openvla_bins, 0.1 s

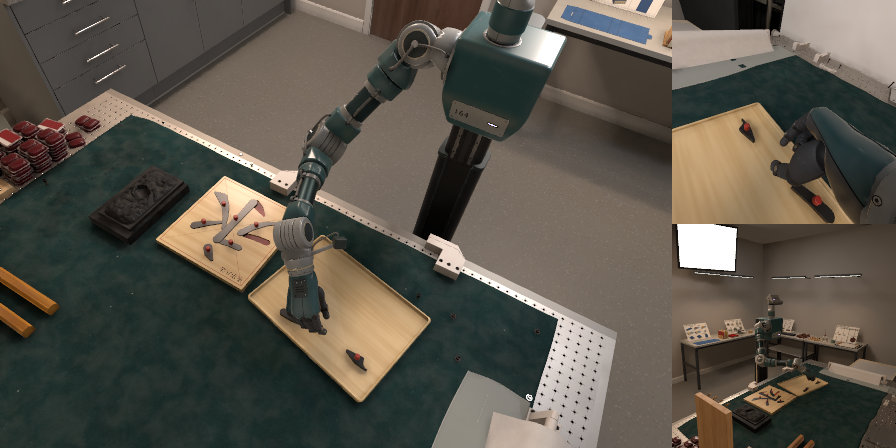R -27 227 1013, 33 67 66, -12 73 -67, 13, tips 15 27 125, 15 67 126, 6 44 74, -10 40 66, -21 39 59. Base. Camera 1811, 7 -62 -78

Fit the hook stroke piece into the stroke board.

138 138 124 130 116 113 35 128 128 128 128 128 128 128 128 128 128 128 128 128 128 128 128 128 128
